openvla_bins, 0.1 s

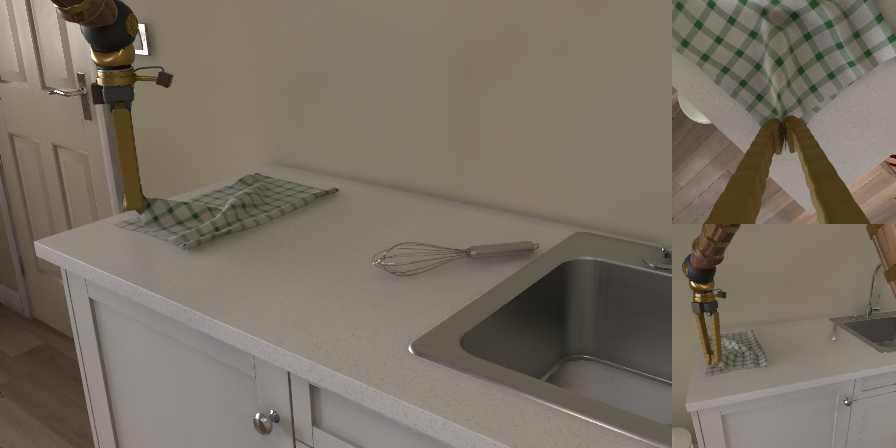R -386 -50 1394, 4 94 34, 23 33 -92, 2. Camera 1377, -5 -94 -34

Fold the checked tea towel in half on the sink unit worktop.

124 129 129 128 126 127 0
